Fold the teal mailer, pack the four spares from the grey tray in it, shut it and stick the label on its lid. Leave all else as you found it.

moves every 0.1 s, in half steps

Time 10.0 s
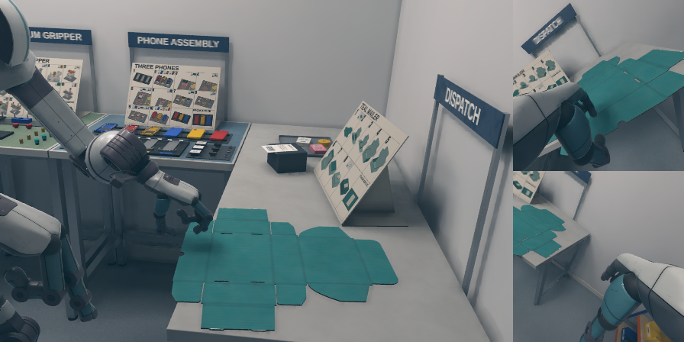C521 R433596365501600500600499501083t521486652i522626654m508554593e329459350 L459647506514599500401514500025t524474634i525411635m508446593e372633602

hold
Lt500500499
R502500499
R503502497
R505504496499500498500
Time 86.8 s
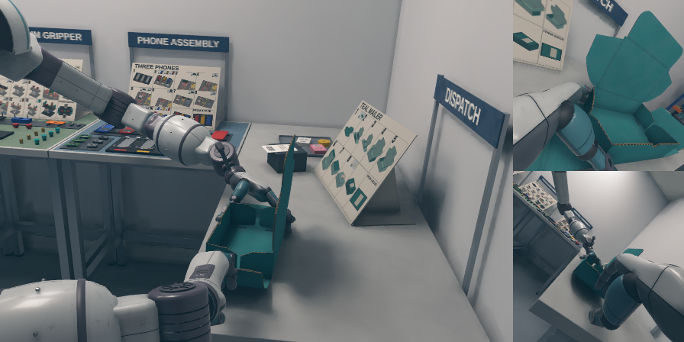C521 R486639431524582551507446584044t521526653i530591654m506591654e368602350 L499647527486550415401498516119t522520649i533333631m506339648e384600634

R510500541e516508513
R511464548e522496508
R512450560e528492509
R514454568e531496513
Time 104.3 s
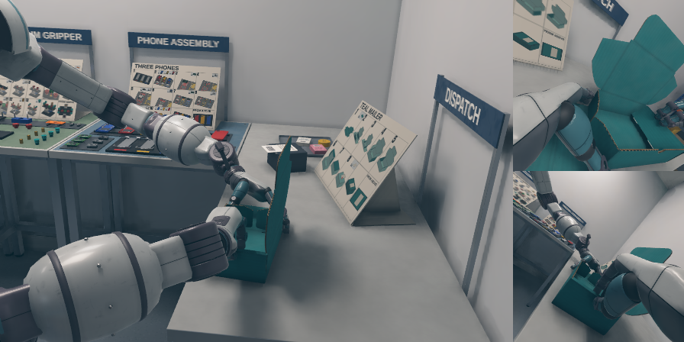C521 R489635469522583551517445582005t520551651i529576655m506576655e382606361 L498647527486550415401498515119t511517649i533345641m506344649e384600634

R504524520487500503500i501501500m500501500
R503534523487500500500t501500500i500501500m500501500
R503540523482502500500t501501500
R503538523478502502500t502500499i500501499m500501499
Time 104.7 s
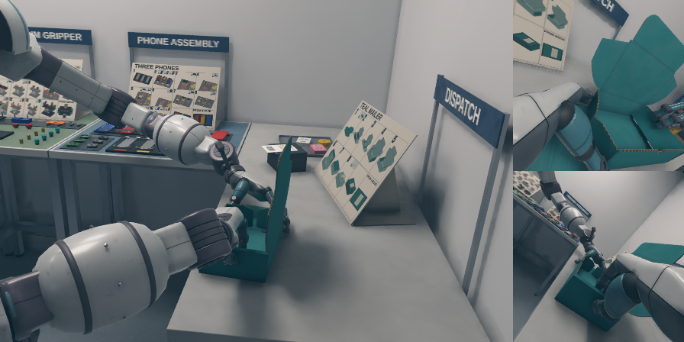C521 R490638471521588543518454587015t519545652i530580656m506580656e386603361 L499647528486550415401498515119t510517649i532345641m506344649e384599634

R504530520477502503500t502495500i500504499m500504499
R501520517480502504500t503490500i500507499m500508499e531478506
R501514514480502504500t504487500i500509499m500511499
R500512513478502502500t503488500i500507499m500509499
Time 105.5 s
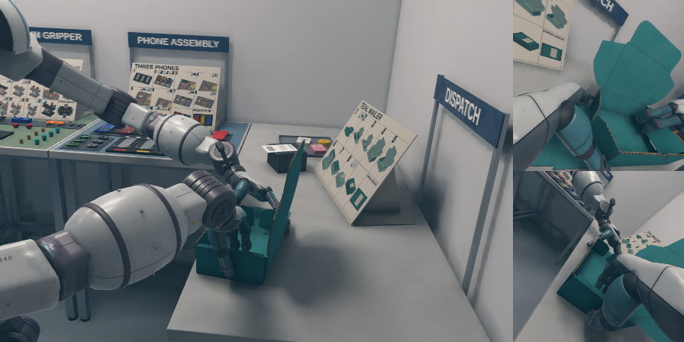C521 R491645475520598507523489597049t523522653i530592654m506590654e399595365 L499647527486550415401498515119t511514650i533348643m506344649e384600634

R499502498498500501500t500531494i499485498m500495498 Lt497497501i501504503
Rt502529493i499484497m500494498 Li501505504
Rt501520495m500495499 Li501508505
Rt499507499i500493499m500498501 Lt499498500i501506503
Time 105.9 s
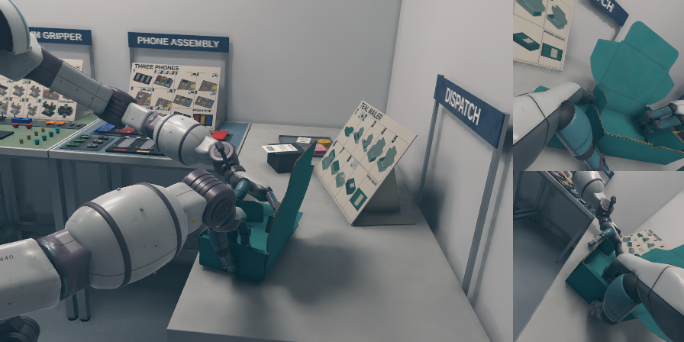C521 R490645475519598506524489597022t523542650i529585653m506584652e399595365 L499647527486550415401498515119t508512651i533352645m506344649e384600634

Rt498499501i501496500m500501502 Li501505503
Rt498497501i501497500m500503501 Li501505502
R500502500t498497501i500499500 Li501505502
Rt499500500i500498500m500499500 Li501505502
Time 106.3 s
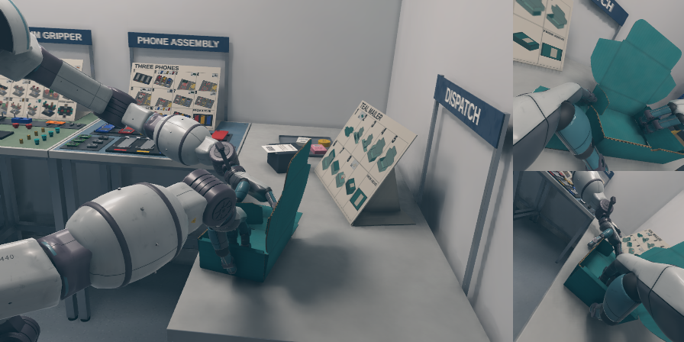C521 R490645475519598506524489597029t522536652i530585654m506586654e399595365 L499647527486550415401498515119t507510651i534359648m506344649e384600634

Rm500499501 Li500505502
Rt499501500i500498500 Li500505502
Rt499500500i500499500m500501500 L503500513i500505502
L513498538i501505502
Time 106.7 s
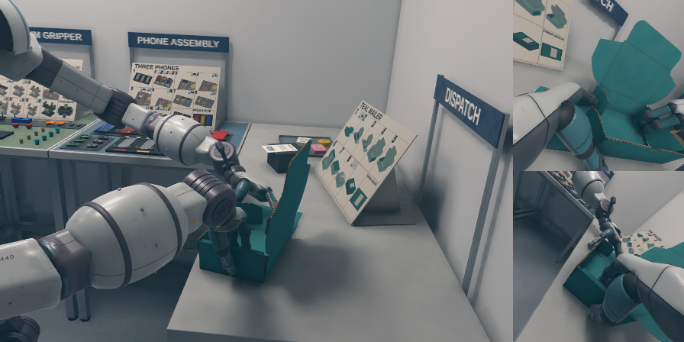C521 R490645475519598506524489597030t522534653i530585655m506585654e399595365 L499647528486550415401498516119t507510651i534365651m506344649e383600634

Ri501500500 L522498562i501504502
Rt499500500 L524498568e498496504
L523496566e499494506
Ri500499500 L523492566e499494506
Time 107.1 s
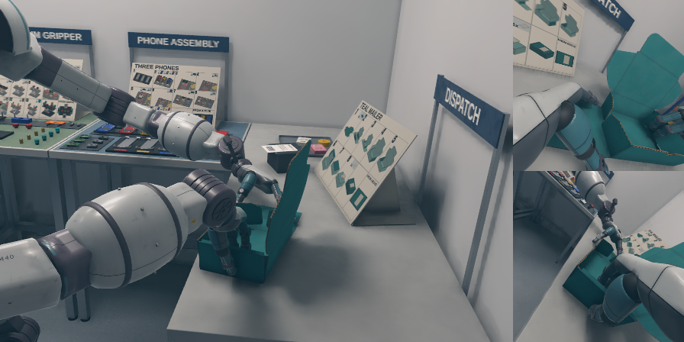C521 R490645475519598506523489597032t522533653i530586655m506586654e399595365 L503646540486550415401498516119t507510651i535368653m506344649e383599635

Rt500501500 L518486570e498490510
L514466571e495478517
L507448566e492468525
L500432557e490462532
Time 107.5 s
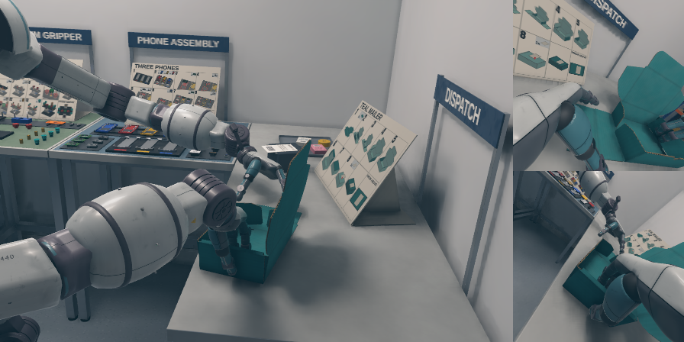C521 R491645475519598506523489597032t522533653i530586655m506586654e399595365 L507639556486550414401498515119t507510651i535368653m506344649e381595638

L494426549e485458535
L493420545e484456534
L493432536e487464526
L497464518
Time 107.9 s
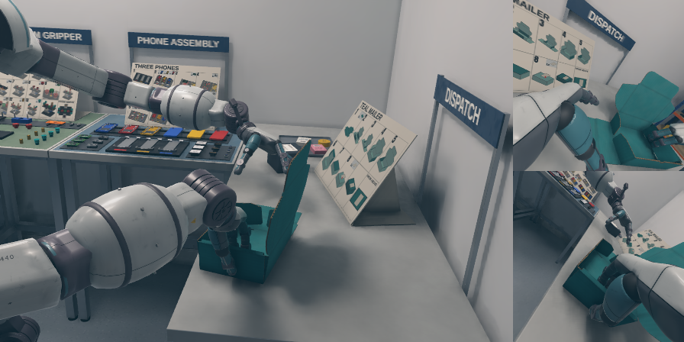C521 R490645475519598506523489597032t521533653i530586655m506586654e399595365 L506623566486550415401498515119t507510651i535368653m506344649e378586645

hold
L502502499
hold
R500502503496502501500t501505499i499496499m500499500
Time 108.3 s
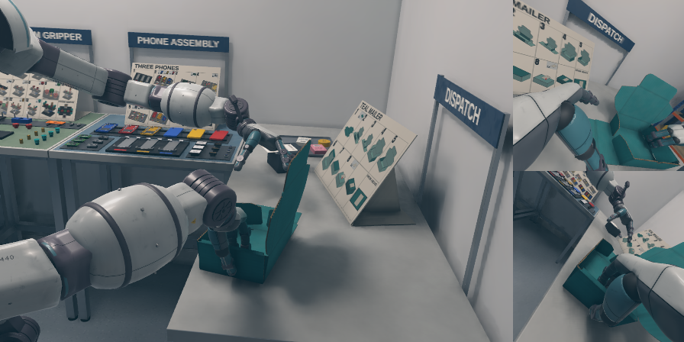C521 R490645475519598506523489597032t522533653i530586655m506586654e399595365 L506622566486550415401498516119t507510651i535368653m506344649e378586646

R499506511485506504500t502514496i499490497m500496499
R500506516481508505500t503523493i499485496m500493498
R499504508t503524493i500484496m500493498
Ri500486496m500495499
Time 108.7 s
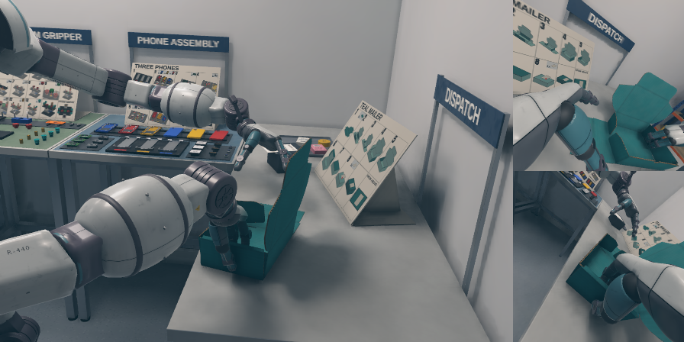C521 R490646477517599496527499596015t522545651i530580653m506580652e403594368 L506622566486550415401498516119t507510651i535368653m506344649e378586645

R498500494i500484495m500496499
Rt502516495i499484495m500496499
R497500497i499483495m500495499
R499500498t503517494
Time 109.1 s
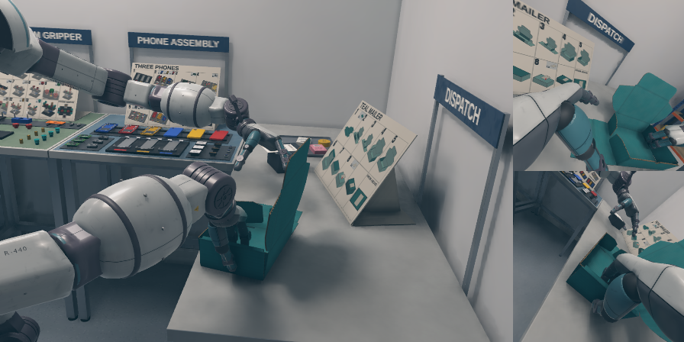C521 R490646476517599496528499596012t521546651i529579653m506578653e402594368 L506622566486550415401498516119t507510651i535368653m506344649e378586645

R499498498t504518494i500483495m501495499
R499498498
hold
R499500498t504519494i500483495m500494498
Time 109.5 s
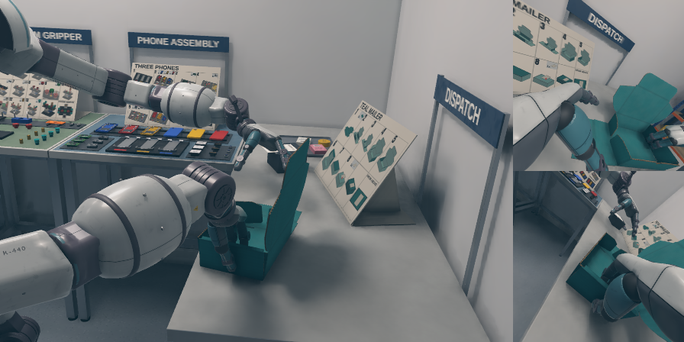C521 R490646476517599496528499596011t521546651i530578654m506577653e402594367 L506622566486550415401498516119t507510651i535368653m506344649e378586645

R499500498
hold
Ri499482494
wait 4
R497498500
R496496501
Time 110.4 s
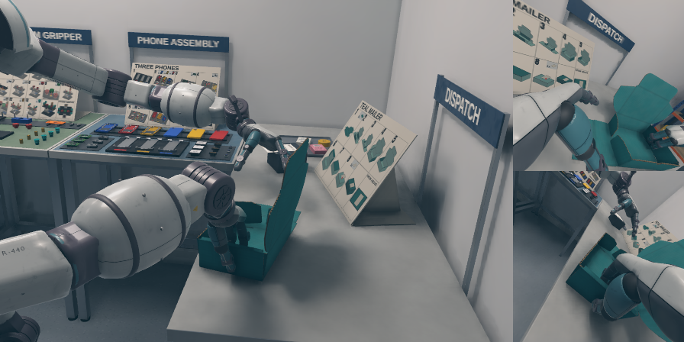C521 R489646475517599496528499596011t522546652i530577654m506576653e402594367 L506622566486550415401498516119t507510651i535368653m506344649e378586645

R497496500
hold
hold
Rm500493497
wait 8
R499500498
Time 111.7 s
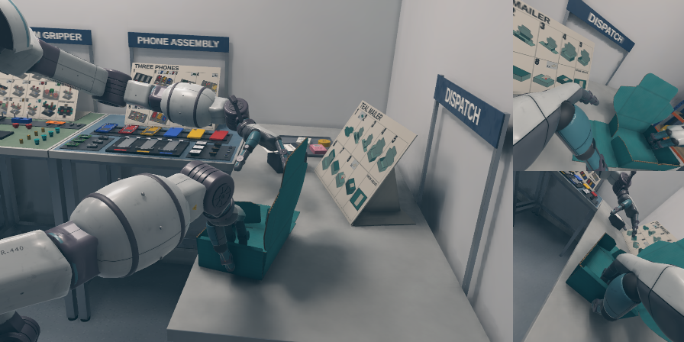C521 R489645475517599496527499596010t522546652i530577654m506576653e402594367 L506622566486550415401498516119t507510651i535368653m506344649e378586645

hold
hold
hold
Rt505519493
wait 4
R500504500
R500508500
R500512500
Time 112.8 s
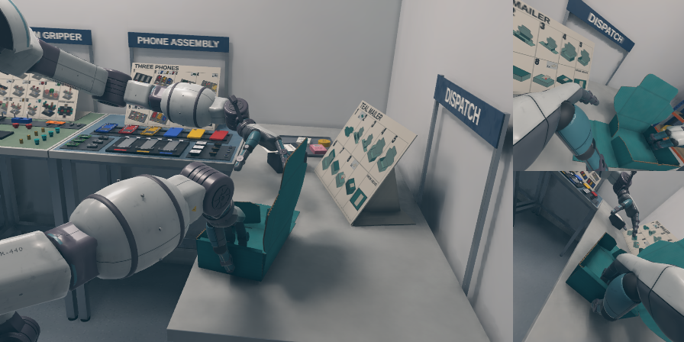C521 R489646475517599496527499596010t522546652i530577654m506576653e402594367 L506622566486550415401498516119t507510651i535368653m506344649e378586645

R500512500
hold
hold
R502504499498500501500
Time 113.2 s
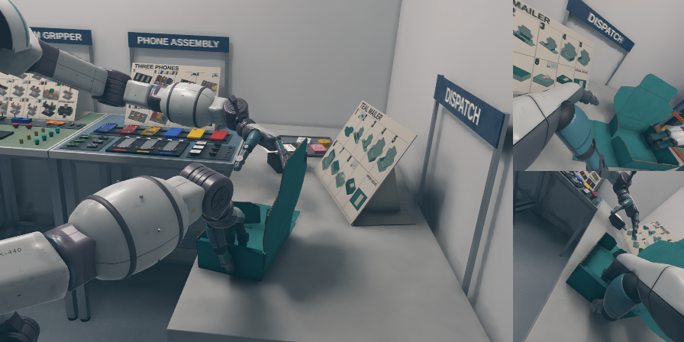C521 R489646475517598496528499596010t522546652i530577654m506576653e401594367 L505622566486550415401498516119t507510651i535368653m506344649e378586645

R502498499
R502496499
hold
R500498500
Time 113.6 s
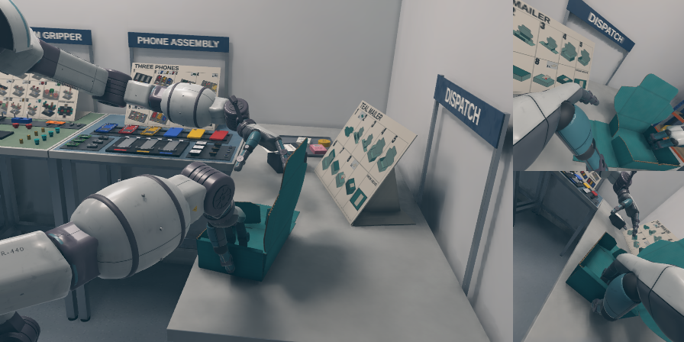C521 R489646475516599496528500596010t522546652i530577654m506576653e402594367 L506622566486550415401498516119t507510651i535368653m506344649e378586646

hold
R500500503500502500500t504514496i499488496m500495498
R499498508500510500500t501505499i500496499m500498499
R501496514501518502500t500500499i500501500m500501500
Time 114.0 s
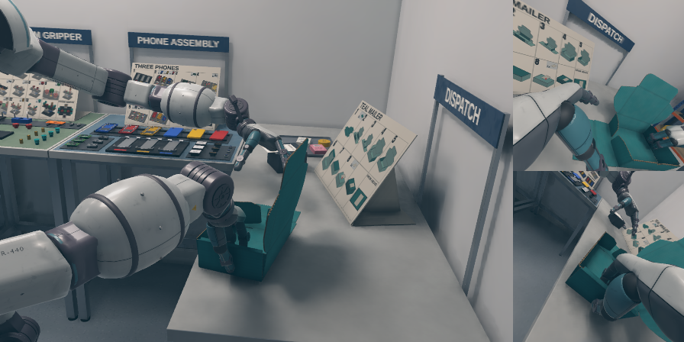C521 R489646476516599495530500595011t522544652i530577654m506576653e402594367 L506622566486550415401498516119t507510651i535368653m506344649e378586645

R504502512504514512500t500500499
R505508503506506521500
R504512499505502516500t501501500i500500499m500501500
R503514500i500501500e505498503
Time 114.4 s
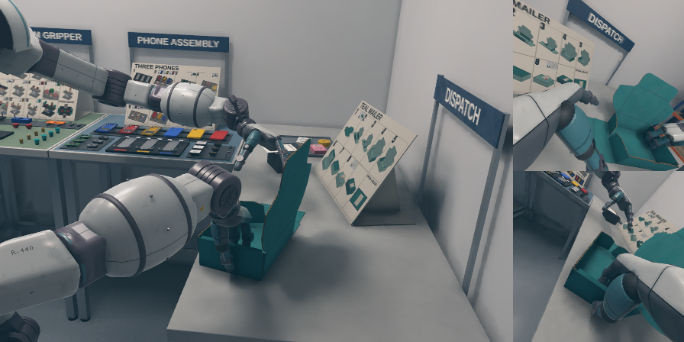C521 R489646477506600498537500593016t521542652i530579654m506578653e404595370 L506622566486550415401498516119t507510651i535368653m506344649e378586645

R500512500500500503500i500501500
Rt501502499
hold
Rt500503499m500499499
Rt500501500i500499500m500501501 L500500500
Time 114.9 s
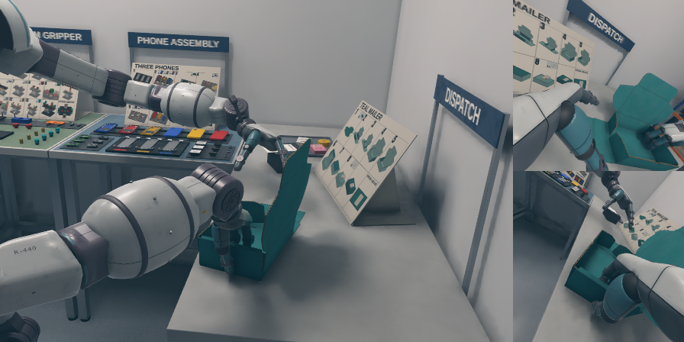C521 R489648477505600498537500593017t522542652i530580654m506579653e404595370 L506622566486550415401498516119t507510651i535368653m506344649e378586646

R499502498t501510498i500492498m500498500
R497502497t502519494i499486496m501494499
R497502497t502522492i499485495m501492497
Ri500485495m500492497
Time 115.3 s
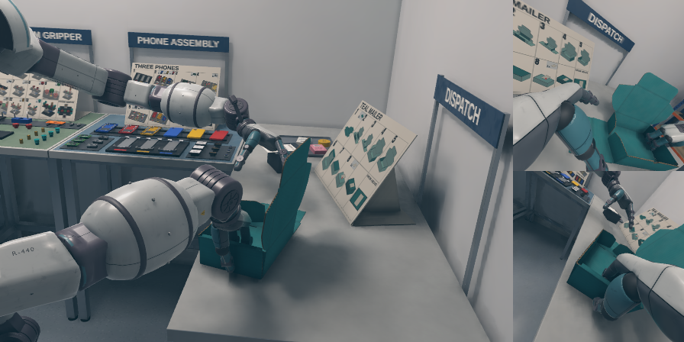C521 R489648477505600498537500593004t522550650i529575653m506576653e404595369 L506622566486550415401498516119t507510651i535368653m506344649e378586646

R500500497t502515495
hold
R499500498t502515494
R499500498t502516494i499486495m501493498
hold
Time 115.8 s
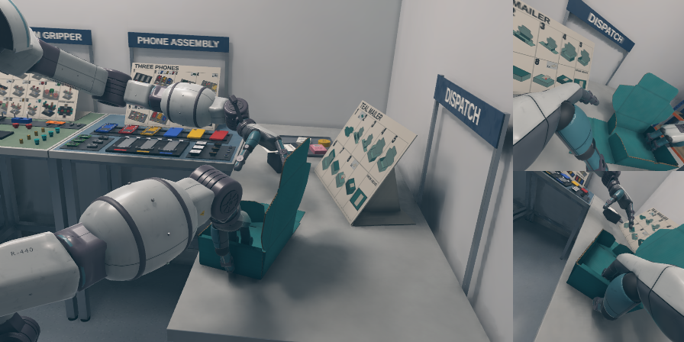C521 R489648476505600498537500593004t522550650i530574653m506575653e403595369 L506622566486550415401498516119t507510651i535368653m506344649e378586646

R500500497
hold
hold
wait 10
R500506500
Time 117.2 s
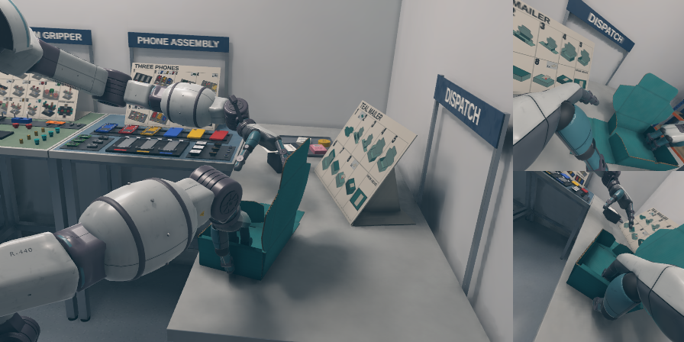C521 R489648476505600498537500593004t522550651i530574653m506575653e403595369 L506622566486550415401498516119t507510651i535368653m506344649e378586646

R500510500t503517494m500492497
R500510500
hold
R500504500
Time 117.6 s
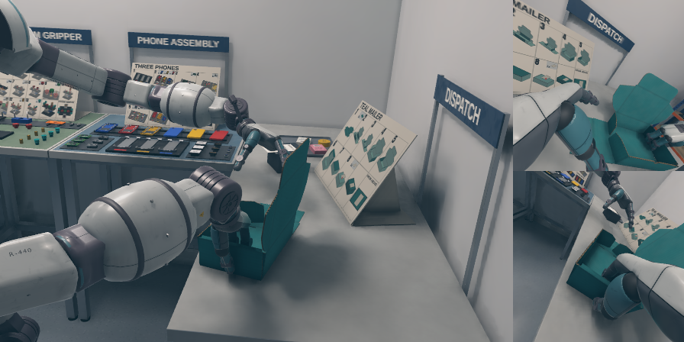C521 R489648476505600498537500593003t522550651i530574653m506574653e403595369 L505622566486550415401498516119t507510651i535368653m506344649e378586645

R502500499
R507498496500494500500
R515498493500488500500
R521498491500486500500
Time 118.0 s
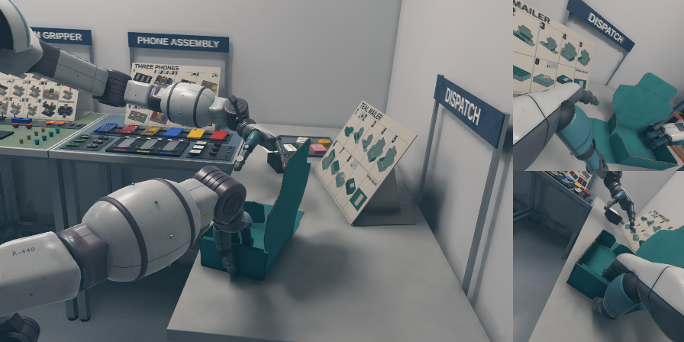C521 R490648475505600498533500595004t522550651i530574653m506574653e404595369 L506622566486550415401498516119t507510651i535368653m506344649e378586646

R521500491500486500500
R521500494500486500500
R521500494500486500500
R519500492500486500500
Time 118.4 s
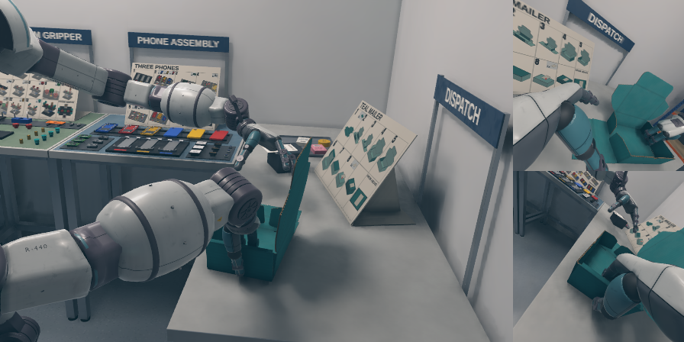C521 R495648473505600499522500597003t522550651i530574653m506574653e407594372 L506622566486550415401498516119t507510651i535368653m506344649e378586646

R519500492500486500500
R521500494500486500500
R521500494500486500500
R521500494498486501500
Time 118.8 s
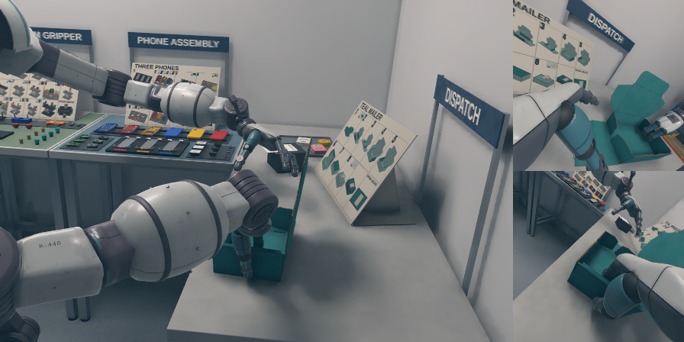C521 R499648472505600500512500599003t522550651i530574653m506573653e410593375 L506622566486550415401498516119t507510651i535368653m506344649e378586646

R519500495498488501500
R512500498500492500500
R504500499
hold
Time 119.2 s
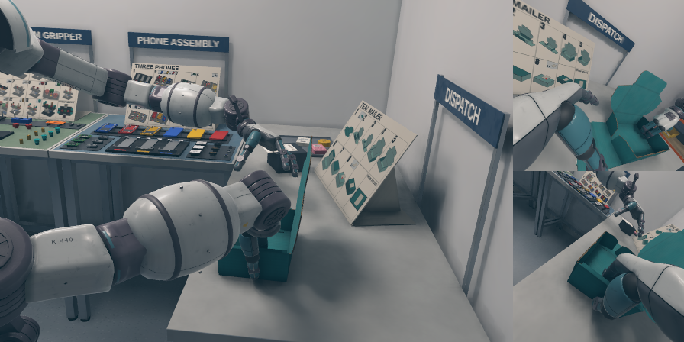C521 R502648471505600500506500600003t522550651i530574653m506573653e413593378 L506622566485550415401498516119t507510651i535368653m506344649e378586646

hold
Rt501513496i500490497m500495498
Rt500504499i500496499m500498499
Rt500499500i500500499m500501500
Ri500501500
Rm500501500
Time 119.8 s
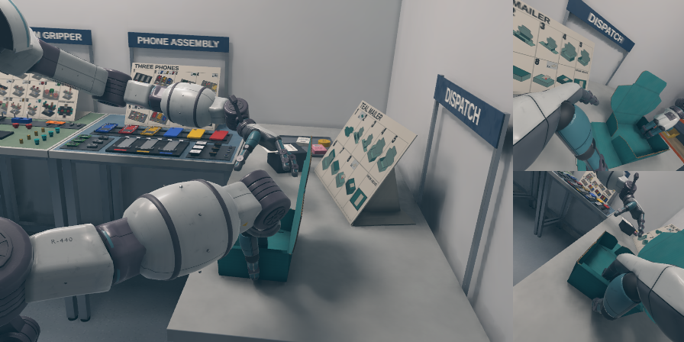C521 R502648471505600500506500600007t522548652i530576654m506575653e413593377 L506622566486550415401498516119t507510651i535368653m506344649e378586646

Rt500499500i500501500
Rt500497500i500502500m500503500
Rt500489500i500508500m500508500
Rt499483501i500513500m500512500
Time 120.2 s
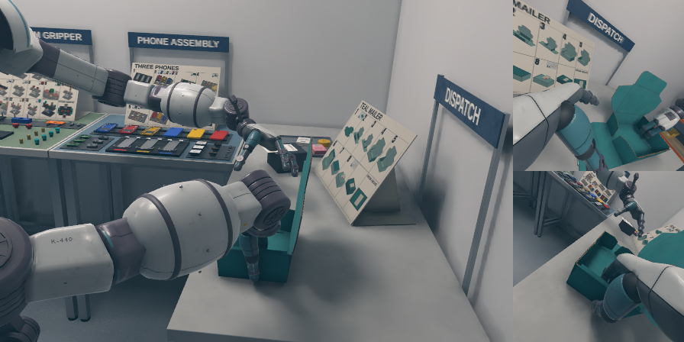C521 R502648471505600500506500600016t522543652i530580654m506579654e413593377 L506622566486550415401498516119t507510651i535368653m506344649e378586646

Rt499484501i500513500
Rt499492501i500509500m500504501
Rt500498501i500502501
Ri500498501m500501501
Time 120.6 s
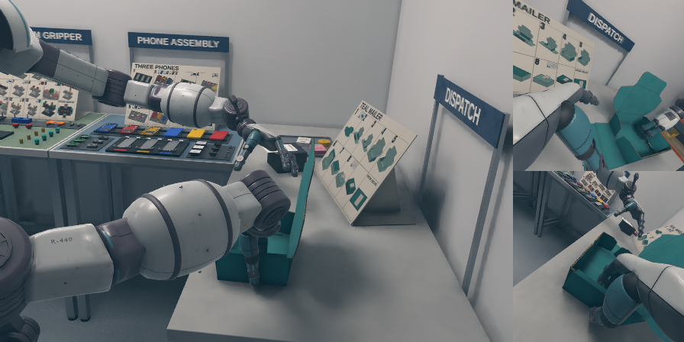C521 R502648471505600500506500600041t521529653i530593655m506588655e413593377 L506622566486550415401498516119t507510651i535368653m506344649e378586646

Rt500501500i500496500m500501500
Ri500495500
Rt500504499i500498499m500498499
Rt501509498i500496499m500496499
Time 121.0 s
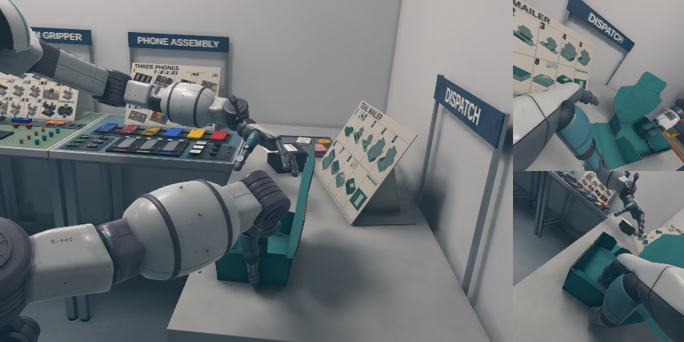C521 R502648471505600500506500600039t521530653i530589654m506589654e413593377 L506622566486550415401498516119t507510651i535368653m506344649e378586646

Rt501514497i500493499m500494499 Lt514499503i489506502m499534506
Rt501514497i500492499 Lt514501502i489504501m501588482
Ri500492499m500495499 Lt511504500i492501500m503592445
Ri500492498m500495499 Lt503504499i495498499
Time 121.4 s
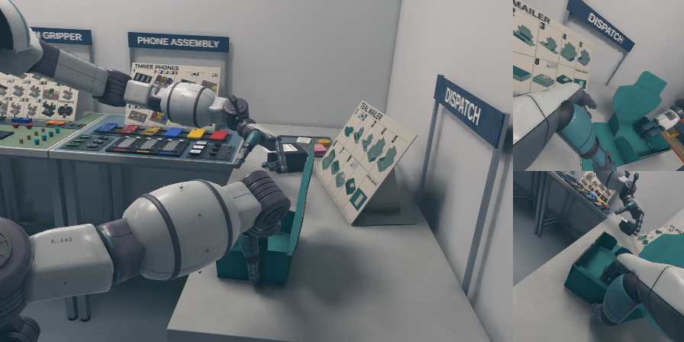C521 R502648471505600500506500600028t522537652i530586654m506585654e413593377 L506622566486550415401498516085t521512652i524373654m507441613e378586646

Rt501510498i500492498
Lm500503491
Ri499493499m500496499 Lm500500495
Ri499492499 Lm500500496
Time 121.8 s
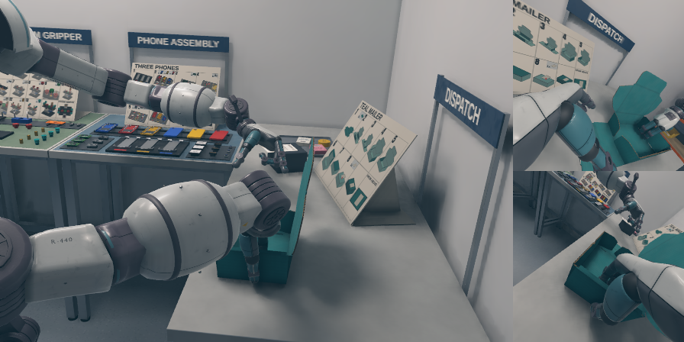C521 R502648471505600500506500600026t522538652i530585654m506583654e413593377 L506622566486550415401498516085t521514652i521372653m508446594e378586646

Rt500510498m500495499
Ri500492498
Rt500507499i500495499m500497499
Rt500504499i500497499m501498499
Rt500502500i500499500m501499500
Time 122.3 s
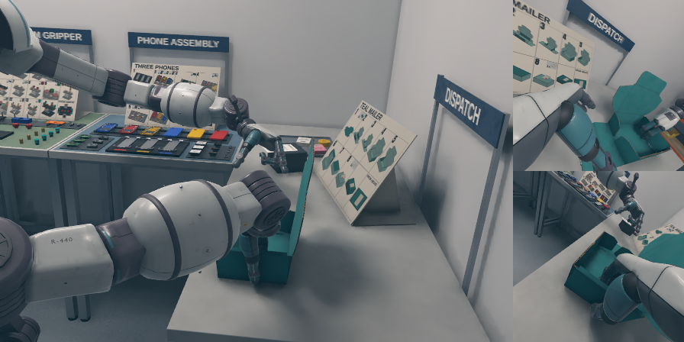C521 R502648471505600500506500600026t521537653i530584654m506583654e413593378 L506622566486550415401498516085t521514652i521372653m508446593e378586646

R500500500500504500500t500507498i500495499m500497499 L498500494503504497500t500492502i500503501
R499502498500514500500t501516495i500489497m500494498 L493500475512512490500t500488501i500506501
R497502497500518500500t502524492i500484495m500492497 L489498458522518482500t500487501i500509501
R498500494t503522493i500486496m500492497 L486496452525522480500t500489500i500509500
